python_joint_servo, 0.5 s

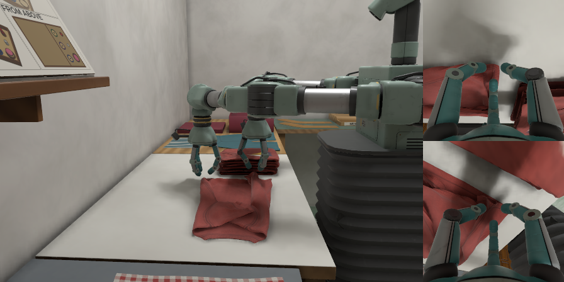R joints 92 29 -91 117 -123 109 53, 419 -94 60, 0 0 -100, -100 1 0, 32, tips 0 -24 147, 21 12 147, -20 12 147. L joints 91 -11 -94 40 -119 105 -38, 595 -88 41, 1 -1 -100, 55 -84 1, 31, tips 0 24 146, 21 -12 146, -20 -12 146. Torso joints 244. Base. Camera 420 1055 368, 12 -97 -20, -99 -12 -2
right.servo_j([1.605, 0.514, -1.581, 2.044, -2.151, 1.896, 0.931])
right.gripper.move(0.032)
right.move_thumb(0.000, -0.024, 0.147)
right.move_index(0.021, 0.012, 0.147)
right.move_middle(-0.020, 0.012, 0.147)
left.servo_j([1.581, -0.201, -1.648, 0.702, -2.085, 1.829, -0.666])
left.gripper.move(0.031)
left.move_thumb(0.000, 0.024, 0.146)
left.move_index(0.021, -0.012, 0.146)
left.move_middle(-0.020, -0.012, 0.146)
torso.move(0.244)
base.move(0.000, 0.000, 0.000)

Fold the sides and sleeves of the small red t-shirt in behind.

right.servo_j([1.548, 0.516, -1.618, 2.046, -2.204, 1.839, 0.909])
left.servo_j([1.542, -0.219, -1.660, 0.655, -2.086, 1.799, -0.697])
left.move_index(0.021, -0.012, 0.147)
